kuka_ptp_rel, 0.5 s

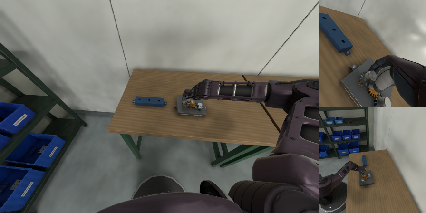R joints 97 59 -117 114 47 -53 73, 513 -221 85, 0 0 -100, 100 0 0, 19, tips 12 24 104, 20 56 105, 5 55 105, -8 36 47, -18 35 43. Torso joints 686. Base. Head -8 51. Camera 127 -13 551, 62 -8 -78, -14 -99 0

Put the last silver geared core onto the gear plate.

PTP_REL {A1 -1.25, A2 -0.28, A3 -0.02, A4 -0.47, A5 -1.33, A6 0.54, A7 0.78}
GRIP(4.2)
